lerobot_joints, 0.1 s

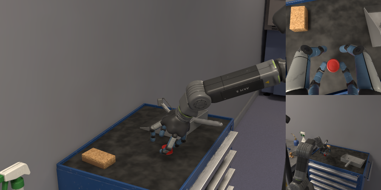R joints 43 14 104 114 138 -44 5, 371 374 77, 49 30 -82, -12 -91 -40, 57, tips 0 -34 146, 34 0 147, -3 39 148, -39 1 148. Camera -752 785 677, 90 -27 -33, -30 -95 -2
{"j1.pos": 43.4, "j2.pos": 14.0, "j3.pos": 104.0, "j4.pos": 113.7, "j5.pos": 137.7, "j6.pos": -43.8, "j7.pos": 5.1, "grip.pos": 38, "thumb_x.pos": 0.0, "thumb_y.pos": -34.2, "thumb_z.pos": 146.4, "index_x.pos": 34.1, "index_y.pos": -0.4, "index_z.pos": 146.7, "middle_x.pos": -2.6, "middle_y.pos": 38.8, "middle_z.pos": 147.9, "ring_x.pos": -38.9, "ring_y.pos": 1.4, "ring_z.pos": 148.0}

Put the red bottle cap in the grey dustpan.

{"j1.pos": 42.7, "j2.pos": 14.0, "j3.pos": 101.8, "j4.pos": 111.9, "j5.pos": 138.9, "j6.pos": -44.5, "j7.pos": 2.9, "grip.pos": 35, "thumb_x.pos": 0.0, "thumb_y.pos": -34.1, "thumb_z.pos": 146.2, "index_x.pos": 34.4, "index_y.pos": -0.3, "index_z.pos": 146.8, "middle_x.pos": -3.1, "middle_y.pos": 34.6, "middle_z.pos": 146.8, "ring_x.pos": -34.0, "ring_y.pos": 1.5, "ring_z.pos": 146.5}
